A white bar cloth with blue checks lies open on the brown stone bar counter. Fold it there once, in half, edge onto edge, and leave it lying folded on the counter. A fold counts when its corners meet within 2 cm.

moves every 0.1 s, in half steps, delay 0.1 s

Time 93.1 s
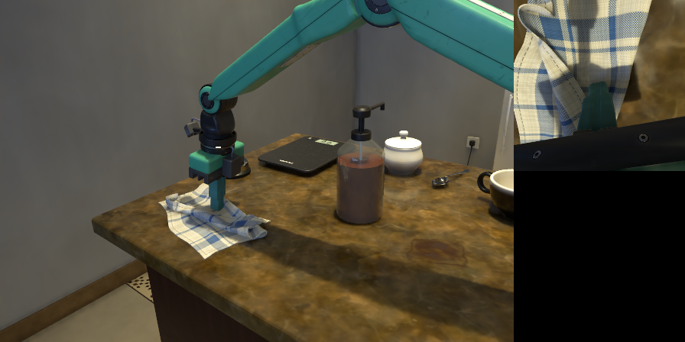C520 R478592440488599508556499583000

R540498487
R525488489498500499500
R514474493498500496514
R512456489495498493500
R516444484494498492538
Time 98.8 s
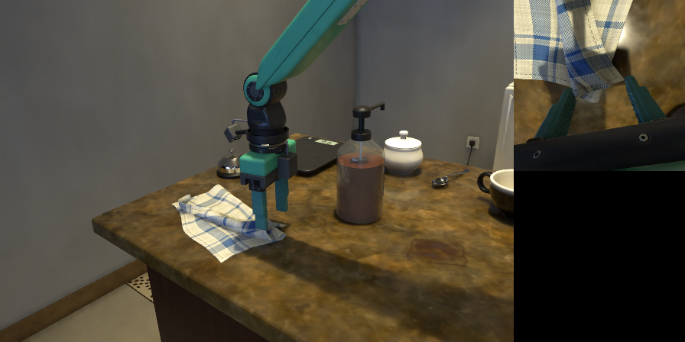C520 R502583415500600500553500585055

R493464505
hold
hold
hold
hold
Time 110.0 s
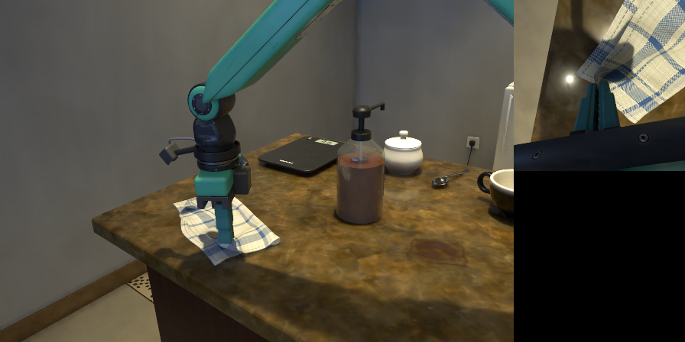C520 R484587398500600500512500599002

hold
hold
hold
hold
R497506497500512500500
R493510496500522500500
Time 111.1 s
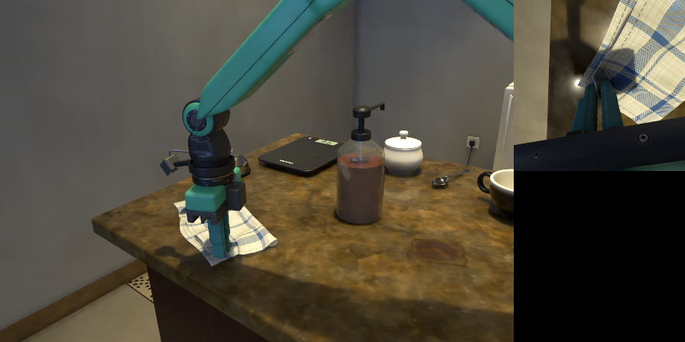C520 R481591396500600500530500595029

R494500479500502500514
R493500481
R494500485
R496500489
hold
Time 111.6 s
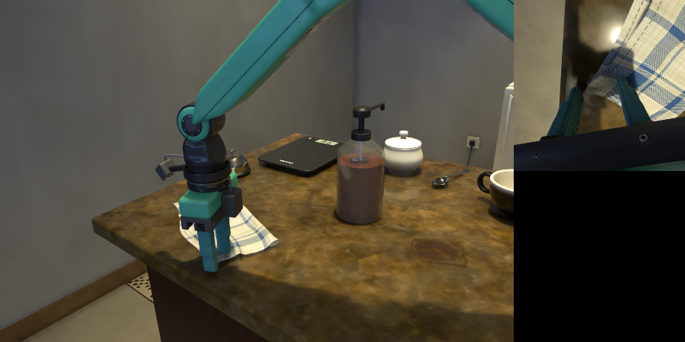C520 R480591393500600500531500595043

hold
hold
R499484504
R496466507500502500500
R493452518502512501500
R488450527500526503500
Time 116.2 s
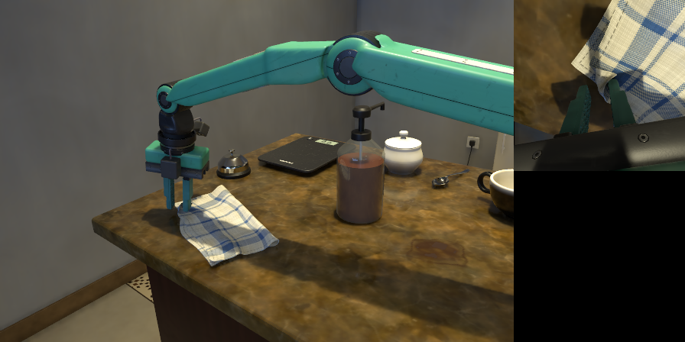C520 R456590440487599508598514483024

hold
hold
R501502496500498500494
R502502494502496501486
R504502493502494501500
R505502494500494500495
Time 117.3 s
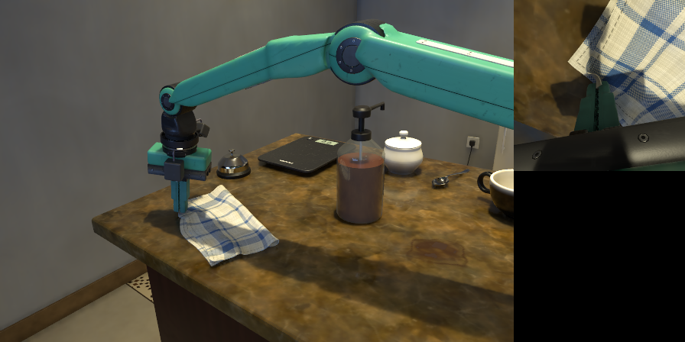C520 R457591439487599508598514487002

hold
R502492501502494501500
R503482503503488500500
R506472508504476501500
R508468512507468501500
R510468516510462501500
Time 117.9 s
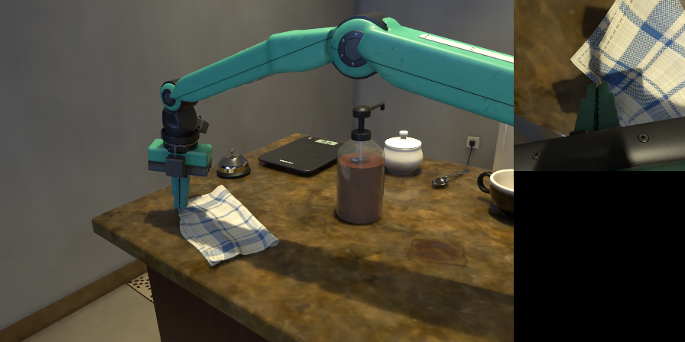C520 R457588439486599509599515493002

R510468519510462501500
R510478513506472500500
hold
hold
R500500500
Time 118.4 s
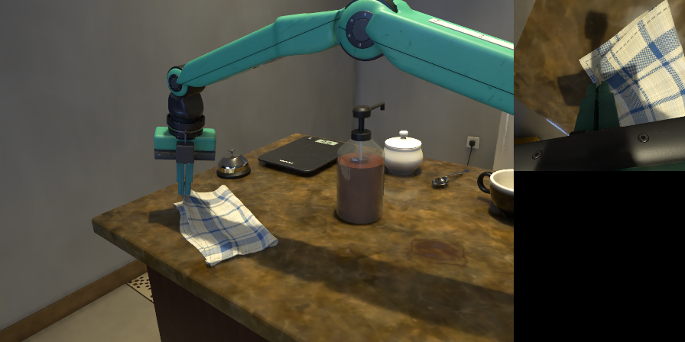C520 R459583442484598511598514516002

R500500500500500500500
hold
R500498506
R503496513500502500500
R506494521500506500500
R506498524499508502500
R505502522499510502500
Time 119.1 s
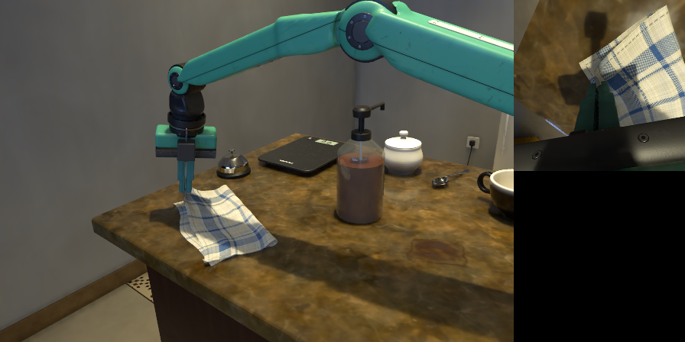C520 R460582444484598511598514515002

R503506518499508502500
R498510512499508502500
R493518502499508502500
R487526494499510502500
R483528489499508502500
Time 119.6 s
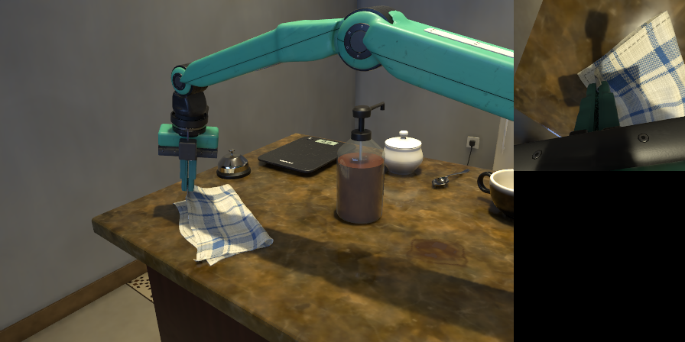C520 R460584447484598511598515508002

R485524490499506502500
R490514494
hold
hold
hold
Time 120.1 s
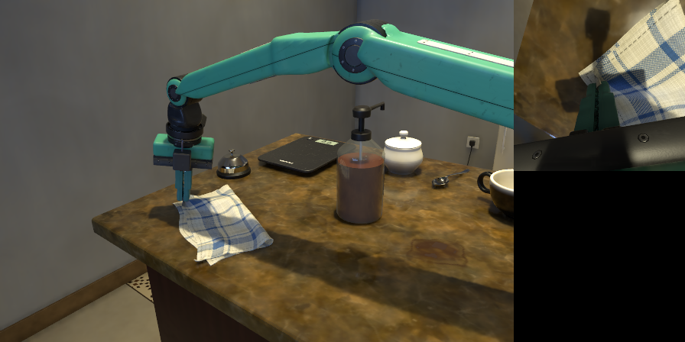C520 R457588446484598511599516505002

R497506497500498500500
R493512496500496500500
R493516496500494500500
R494514498500494500514
R491506498502496501500
R484500497502498504530
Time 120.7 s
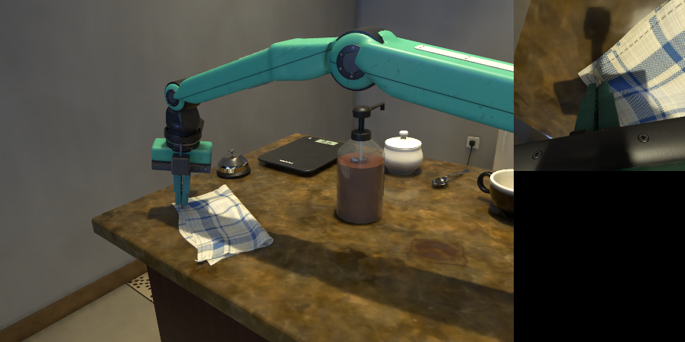C520 R456590445484598511598516508006

R479496498503500505500
R477496499505500507508
R480496499505500507500
R486496498503500505500
R490496499
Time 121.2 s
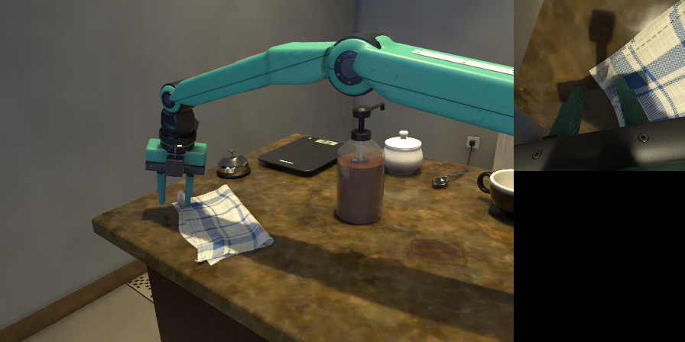C520 R452590445479597513598520509040

hold
hold
hold
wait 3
R503500503499510502500
R506498505496518502503
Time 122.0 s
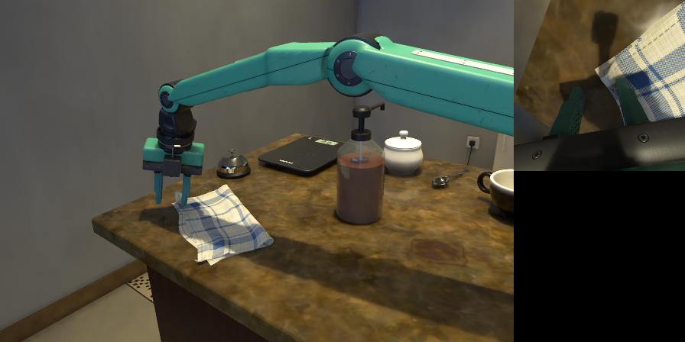C520 R451589445478597514597520509040

R508496509495526503500
R508496509495528503500
R508498509495528503500
R508502509495526503500
R508504509495526503500
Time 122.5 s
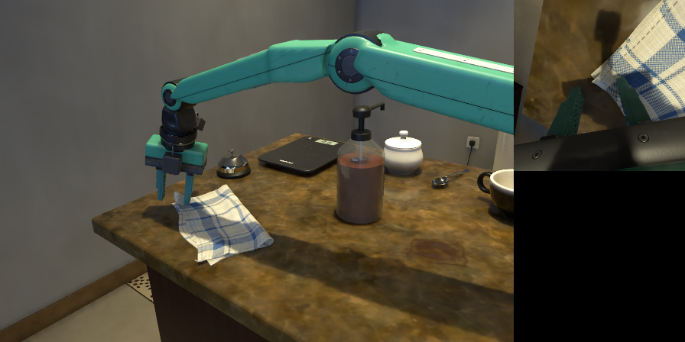C520 R453589446479597514597523490043

R505504509496526505494
R497504510496524507500
R488502511499520510489
R481502513502514510500
R478500510504510511495
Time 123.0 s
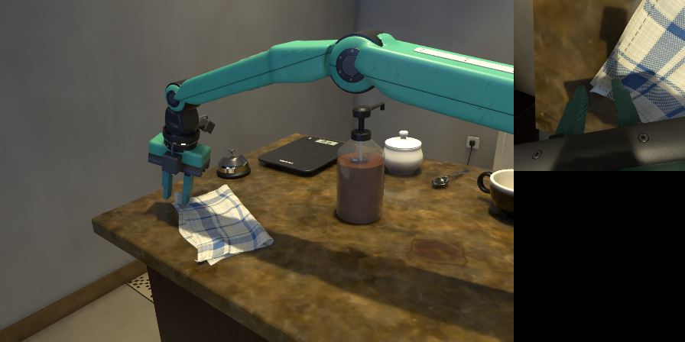C520 R453589448477596515593526474030

R477500509505504512500
R475500508507502511497
R478500508507500511500
R481498507505500509500
R486490504505500507500
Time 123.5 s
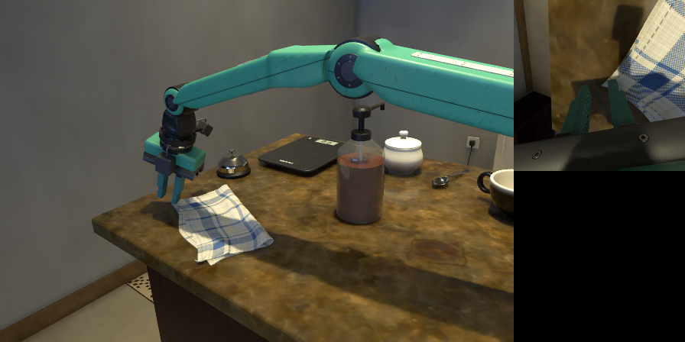C520 R448590451470593520589535471022

R490478502502500504504
R497464497
R504454495498500499512
R509450489498496493500
R512452486498492490500
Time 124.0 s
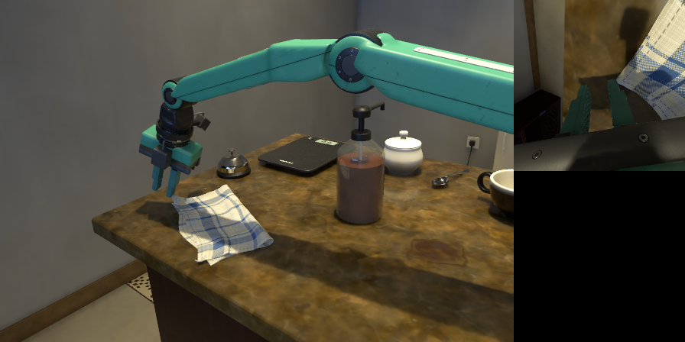C520 R447584450468592521588537471022

R507466488
R504482493498496496500
hold
hold
hold
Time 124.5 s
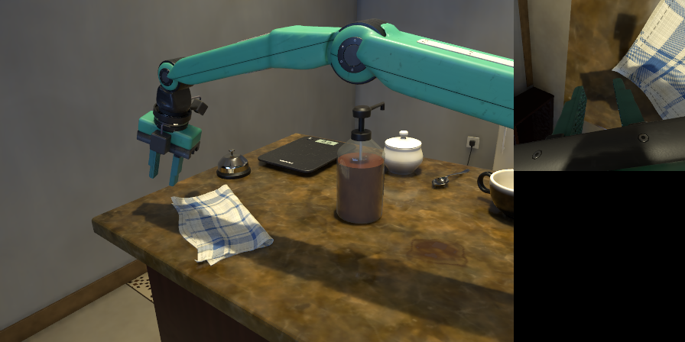C520 R448578449471594519591533474034

hold
hold
R510496488501488496496
R522492474503476490492
R529488462504464485500
R535488456506458484495
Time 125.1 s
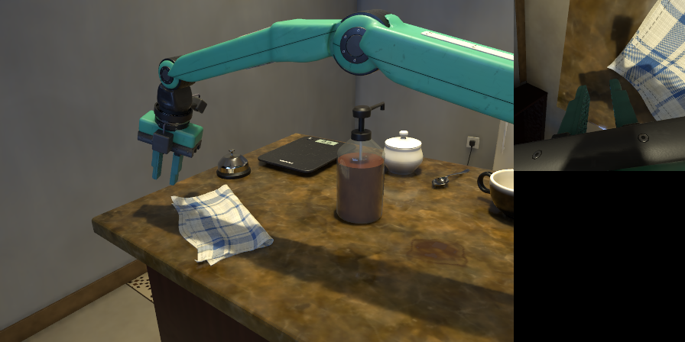C520 R450577445473595517594529485026

R537490453506456484500
R537492453503456484496
R537494453503456484500
R537494453503456484496
R538496451503454484500
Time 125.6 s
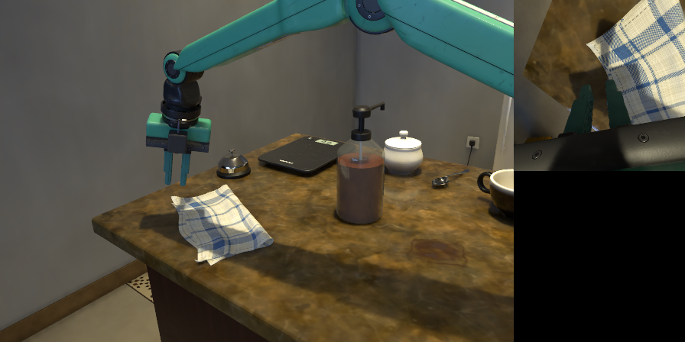C520 R458575436479597513597519517014

R538498451502454486496
R538500451502454486500
R537500453502456486500
R537502453500456487500
R537504453499454486491
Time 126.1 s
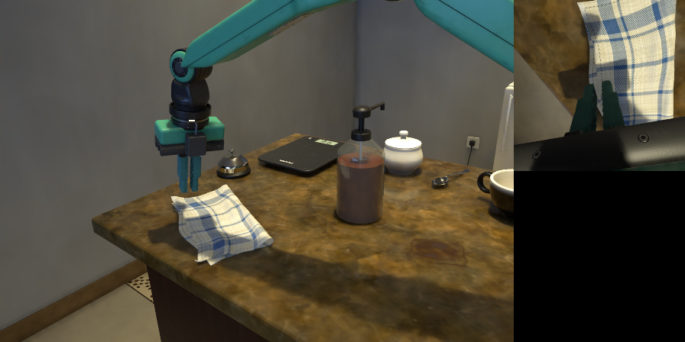C520 R466575426486599508587509549009

R537506453499454486500
R537508453499454486500
R537512453497454487500
R537514453499454489500
R536518454497454487500
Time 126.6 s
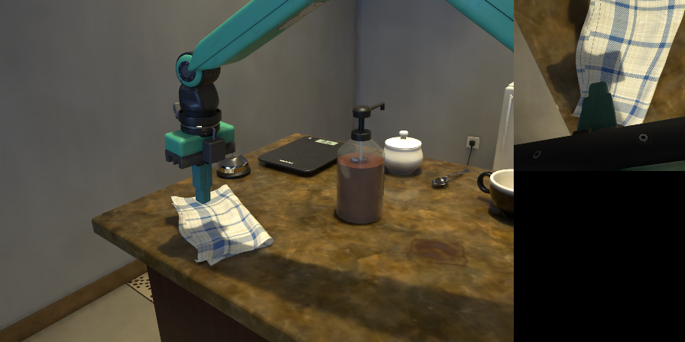C520 R473577417492600504569502573000

R536520454496454489500
R535528459496454489500
R533534460496456492500
R528546466498470493500
R524554471498484496500
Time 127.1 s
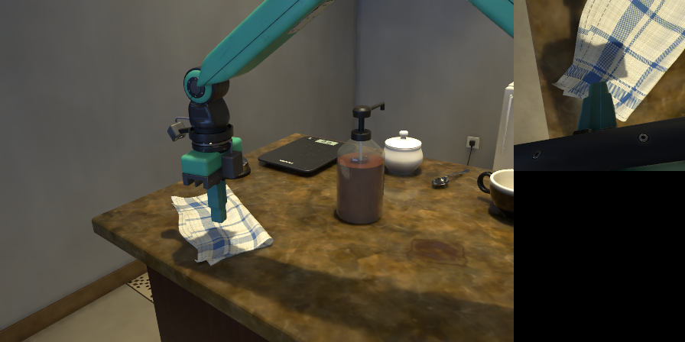C520 R481582408499600501541500591000

R515554482
R509544489
R504530495
R504518498
R509508495500498500500
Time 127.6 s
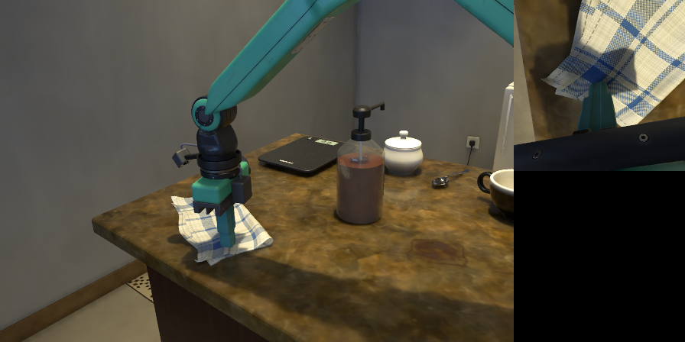C520 R484592404500600500537500593000

R519504490500494500500
R528500485500490500500
R532500480500490500500
R526500485
R512500492500496500500
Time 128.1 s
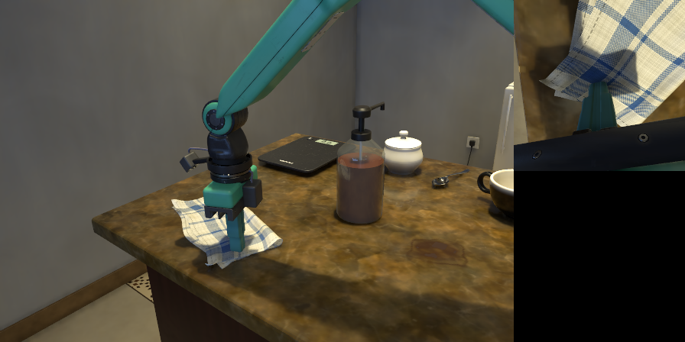C520 R489592402500600500532500595000

R504502498
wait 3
R503504500
R505506497
R512506492500498500500
R520506488500496500500
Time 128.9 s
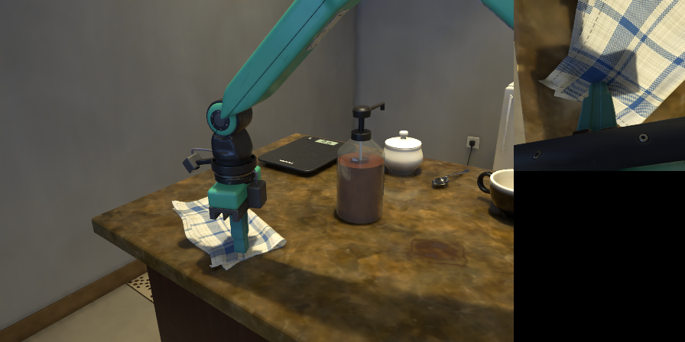C520 R489592401500600500531500595000

R526506485500494500500
R527506483
R522506487498496499500
hold
hold
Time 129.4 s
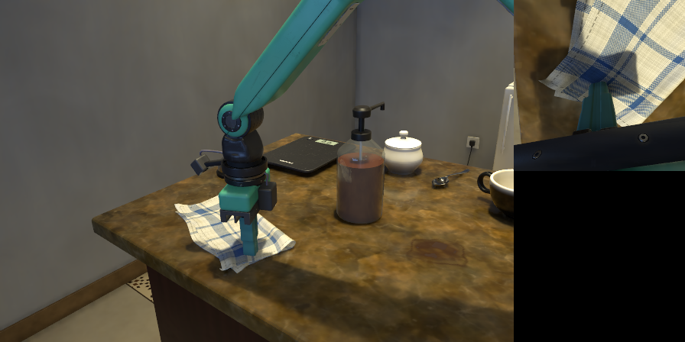C520 R494592399499600500528500596000

hold
hold
R511504493500498500500
R522500487500496500500
R530500483500494500500
R530498483
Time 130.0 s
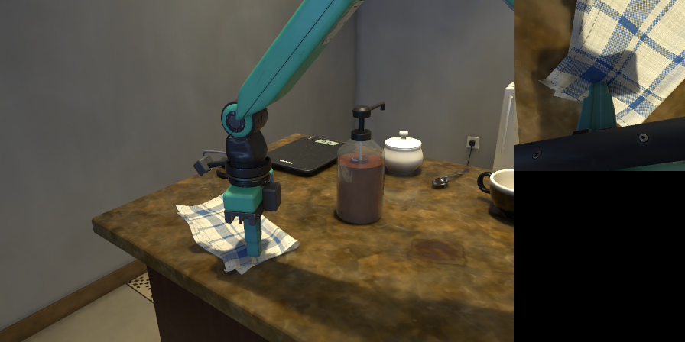C520 R496592397500600500527500596000

R520490488
R511478493500498500510
R502466494500500500508
R495462491498504499517
R485462480498508499500
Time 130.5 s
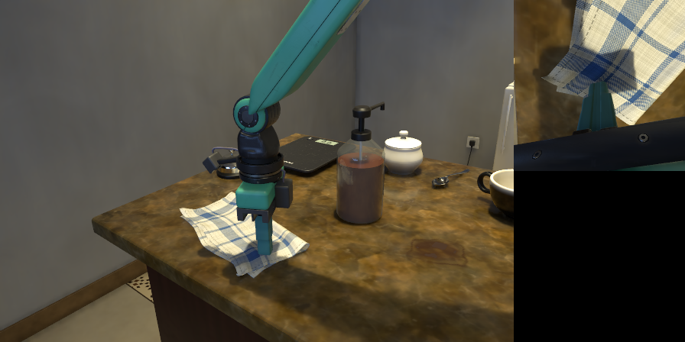C520 R499588395500600500525500597010

R476462467500510500517
R468472455500510500500
R465482452500508500505
R466492456500508500500
R473496464500506500500
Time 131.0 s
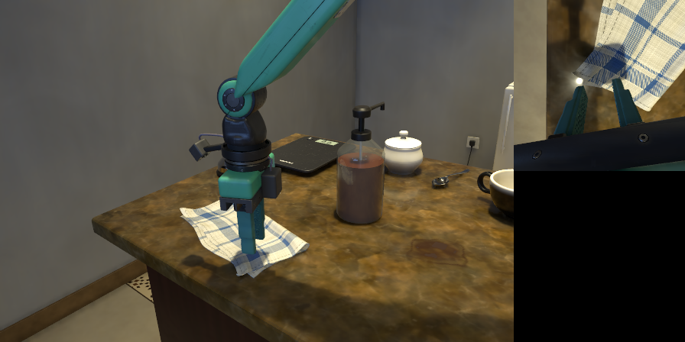C520 R494582388500600500532500595032

R482500477
R492500488500502500500
hold
hold
hold
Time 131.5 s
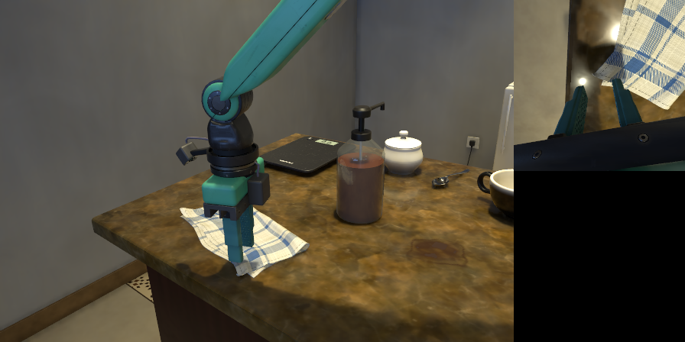C520 R491582384500600500534500594032

R497512500500506500503
R493524502500510500500
R492536504500514500500
R492542504500514500500
R496540502
R499534502500504500491
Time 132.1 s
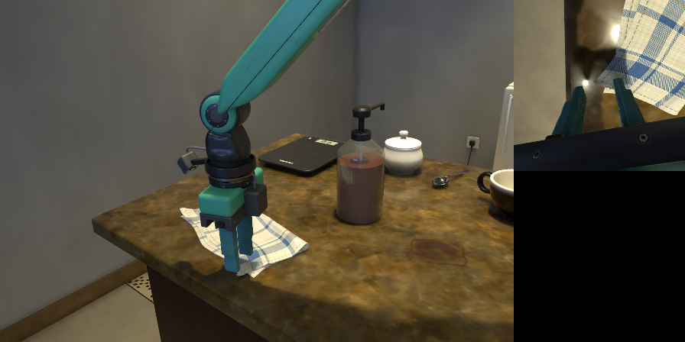C520 R490588384500600500541500591035

R502522504
R504510508500500500482
R504502511
R505500512500500500492
R505500512
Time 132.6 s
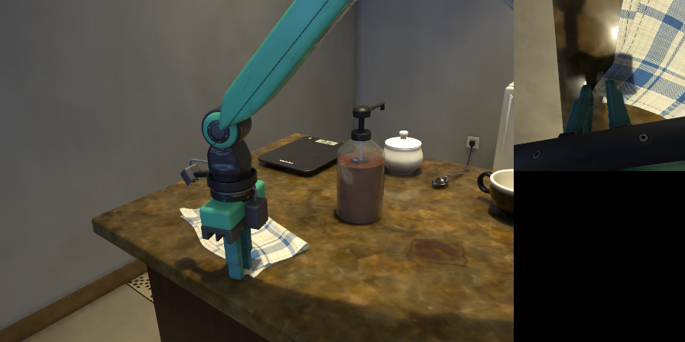C520 R490591385500600500542500591017

R505500512500500500495
R507500511
R505500509
hold
R502498504
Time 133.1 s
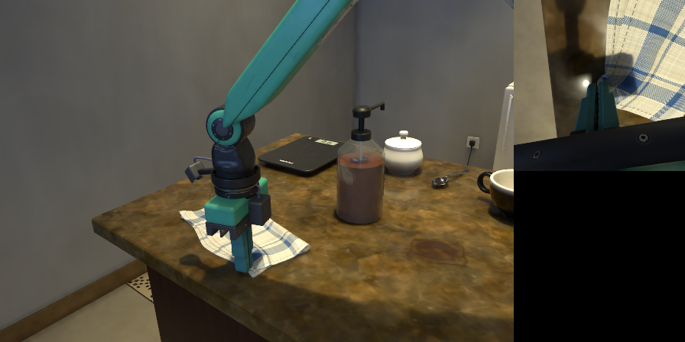C520 R491591388500600500542500591002

hold
hold
R502492501
R505482504
R512472507500496500500
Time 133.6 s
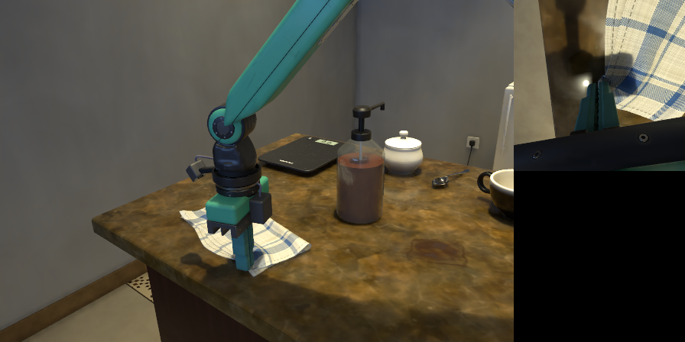C520 R491591388500600500542500591002

R518468510500492500500
R524470509500490500500
R525474511500488500500
R524486509500488500500
R518496507500488500500
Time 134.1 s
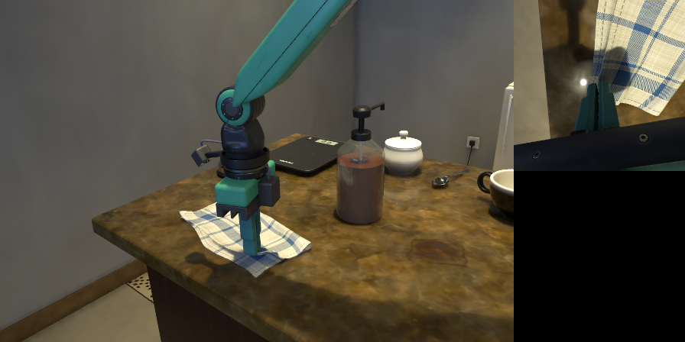C520 R495585390500600500537500593002

R510510498500488500500
R502518491500488500500
R496524486500488500500
R493526486500490500500
R495518491500492500500
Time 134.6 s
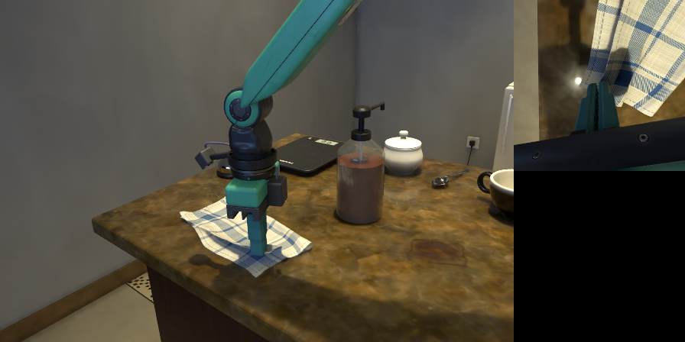C520 R497587390500600500529500596002

R497510495
hold
hold
hold
R500506497
R500510494500500500515
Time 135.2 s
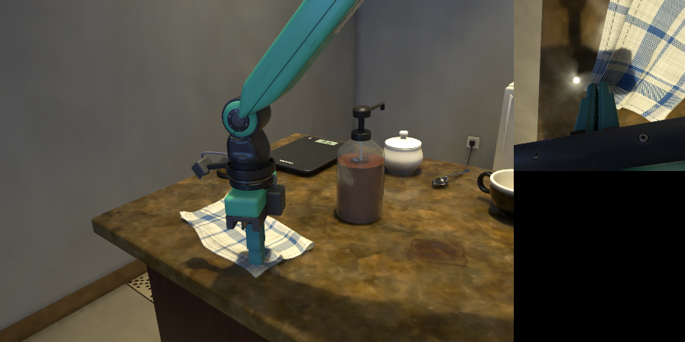C520 R496589388500600500525500597002

R497510487
R496506483500500500529
R494502479
R494500479500502500503
R493490481500506500500
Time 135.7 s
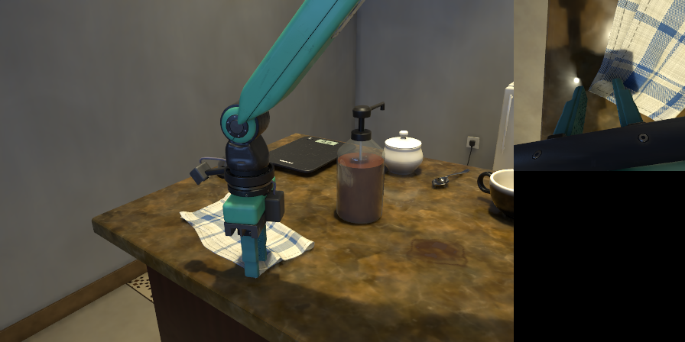C520 R496590385500600500526500597036

R493480484500512500500
R491468489500520500500
R488460495500530500500
R482454500500536500500
R477456502500536500500
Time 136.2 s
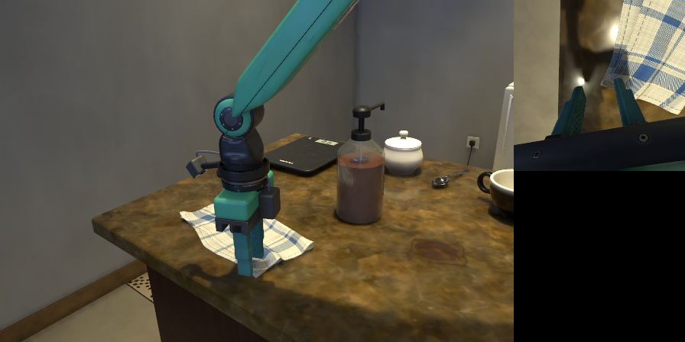C520 R494585383500600500538500592036

R483468501500526500500
hold
R497494500500506500500
hold
hold
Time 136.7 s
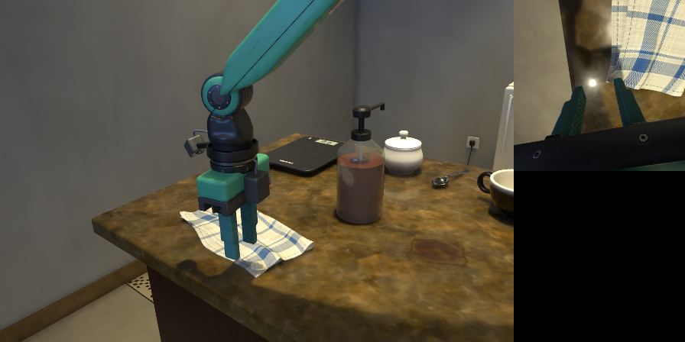C520 R491580383500600500551500586036

hold
R508504512500492500486
R519508524500484500464
R529518537500474500500
R534528544500470500500
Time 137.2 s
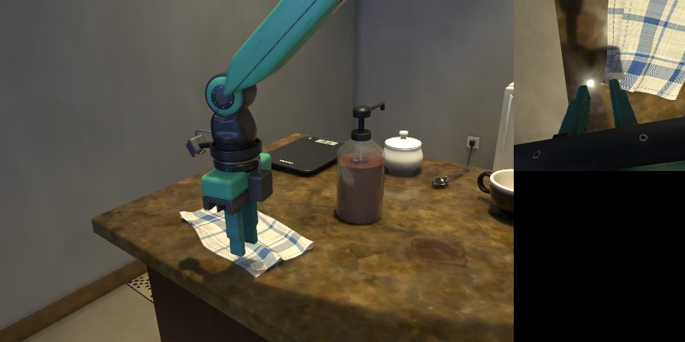C520 R493581385500600500547500588015

R529542537500472500500
R522550526500478500500
R512548510500486500500
R504540498
R497524485
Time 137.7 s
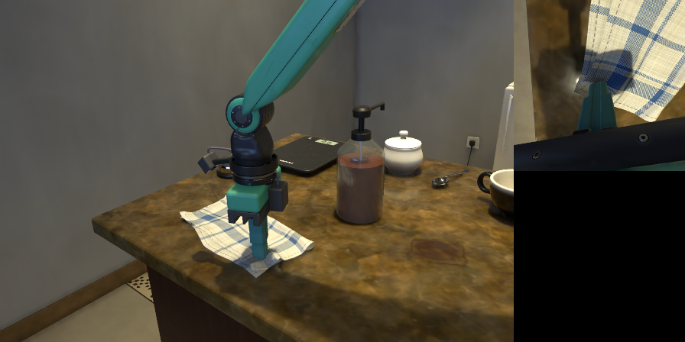C520 R497590391500600500531500595000

R493512471
R491504464
R492502460
R491500458
R491498461
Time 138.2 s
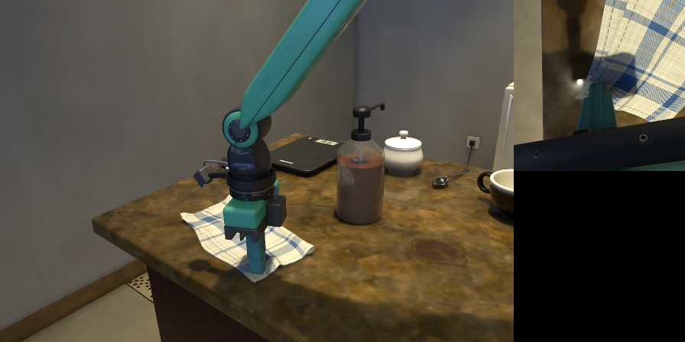C520 R496592384500600500531500595000

R492486469
R494474482500500500510
R495460496500504500507
R491452511500510500507
R484450528500522500500
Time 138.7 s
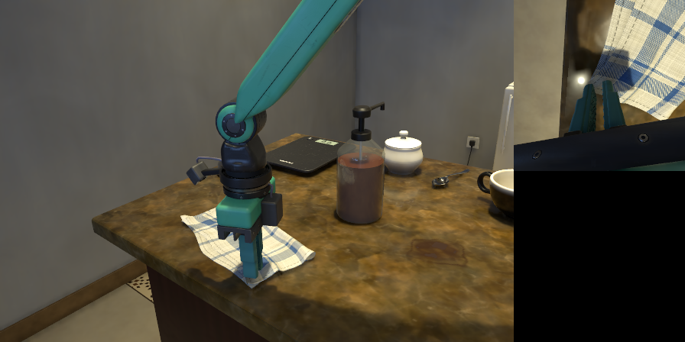C520 R494586381500600500533500594004

R475452545500536500506
R468458557500544500500
R464466564500548500504
R463474568500548500500
R462480570500550500503
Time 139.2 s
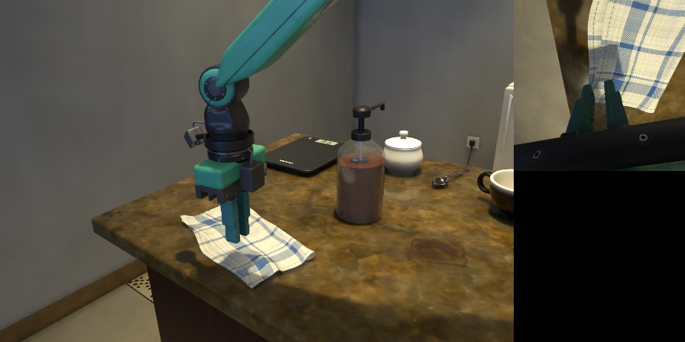C520 R488578392500600500559500580014

R461486572500550500500
R461490572500550500504
R461492572500548500500
R459494573500548500503
R459498573500548500500
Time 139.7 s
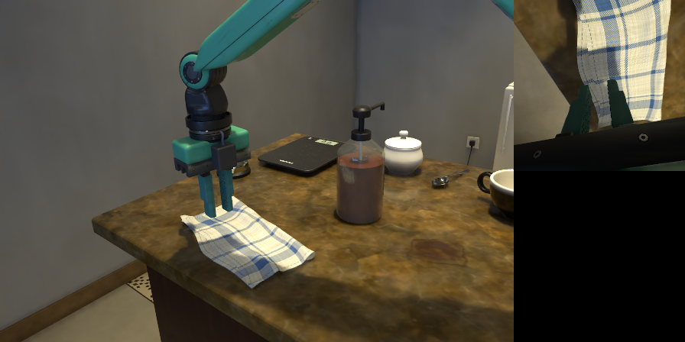C520 R480575406500600500582500557024

R461500574500550500504
R461504572500550500500
R461506572502550501504
R461510572502548501500
R462514570502548501500
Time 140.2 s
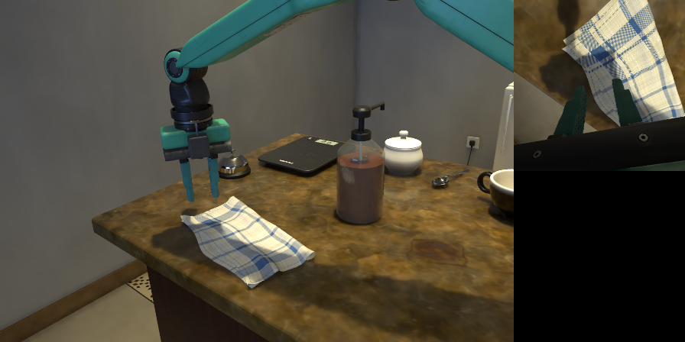C520 R471576422500600500598500521032

R467520561500542500500
R473522548500536500500
R484518531502524501500
R491510516502512501503
hold
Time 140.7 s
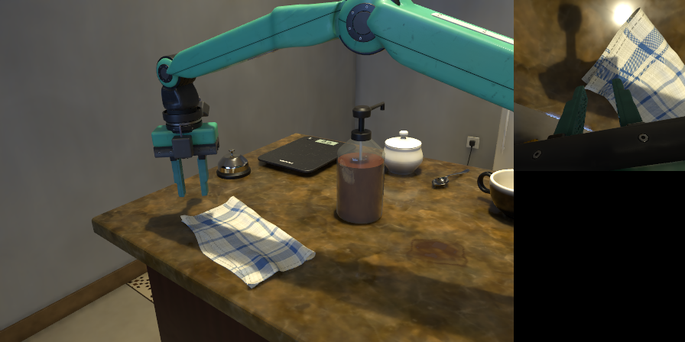C520 R466579432500600500600500497032

hold
R500500500500500500500
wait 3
R498508490500504500496
R497518482500508500492
R498530475500514500500
